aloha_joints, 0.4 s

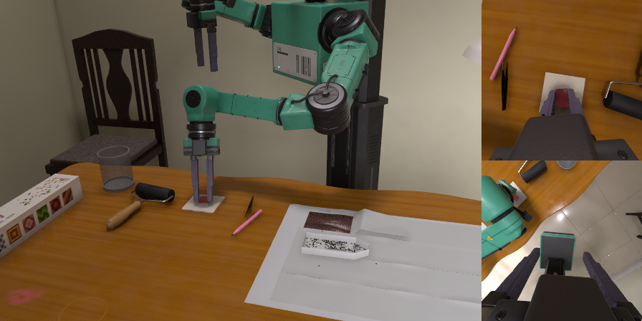R joints 111 26 -87 87 -71 103 -116, 386 -21 284, 0 0 -100, 0 -100 0, 80. L joints 50 36 -67 100 41 -100 113, 509 199 20, 17 29 -94, 86 -51 0, 21. Torso joints 680. Camera 837 1106 513, -40 -83 -39, -89 45 -5
[0.879, 0.632, -1.170, 1.738, 0.713, -1.754, 1.977, 0.26, 1.945, 0.451, -1.515, 1.520, -1.239, 1.800, -2.024, 1.00, 0.680]

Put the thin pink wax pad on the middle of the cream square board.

[0.877, 0.631, -1.176, 1.726, 0.702, -1.742, 1.974, 0.42, 1.945, 0.451, -1.515, 1.520, -1.239, 1.800, -2.024, 1.00, 0.680]
